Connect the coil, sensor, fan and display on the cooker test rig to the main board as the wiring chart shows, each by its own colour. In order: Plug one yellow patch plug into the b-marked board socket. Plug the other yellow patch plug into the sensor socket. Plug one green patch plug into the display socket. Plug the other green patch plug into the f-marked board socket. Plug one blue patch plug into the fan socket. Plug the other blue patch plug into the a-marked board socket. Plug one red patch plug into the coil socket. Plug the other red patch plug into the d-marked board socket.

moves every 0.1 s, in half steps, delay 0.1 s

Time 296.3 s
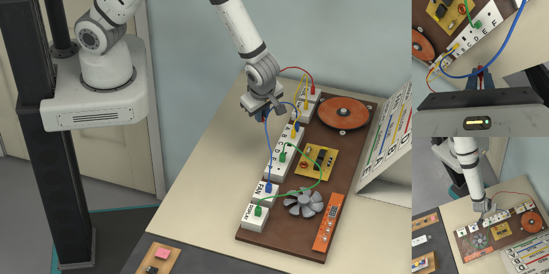C542 R532808615494595532422516439013e483680621

R543500482503458538500
R551512483512470541500
R561526485522482544500
R555546489526488542500
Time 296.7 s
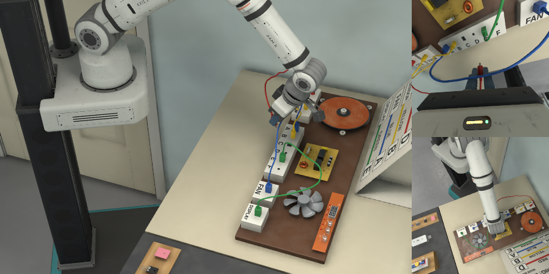C542 R543810611460585534437501423013e500700618

R540564495525492538500
R518570500518494525500
R506566501
R500548502
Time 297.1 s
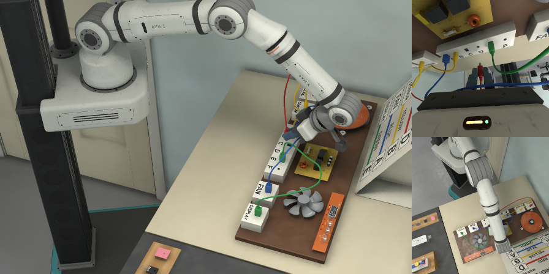C542 R548823610443571542440499420013e511727614

R500530502
R500514502
hold
hold
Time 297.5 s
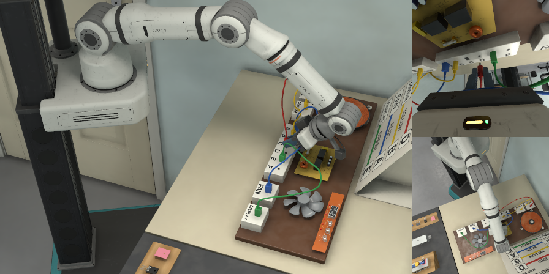C542 R548827611444571542440500420013e511730614

R500500500
hold
hold
R500502498
R502506498
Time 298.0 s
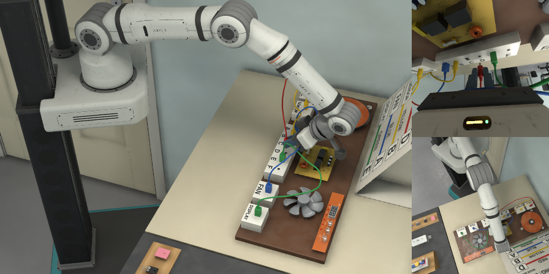C542 R548827611444571542440500420013e511730614

R502512498
R502516500
R500516500
R500514500
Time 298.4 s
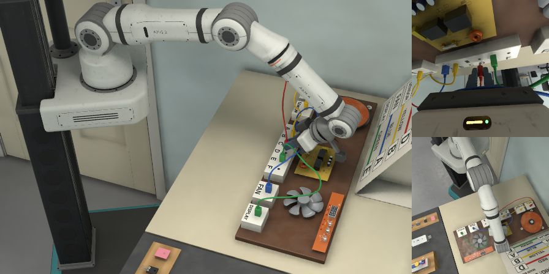C542 R549830610444571542440500420013e512733613

R498512500
R498512500
R500512500
R500516500
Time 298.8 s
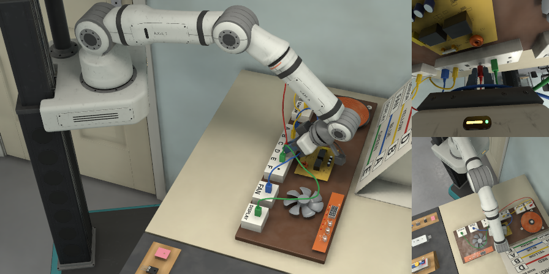C542 R549833610444571542440500420013e512735613

R500518500
R500520500
R500518500
hold
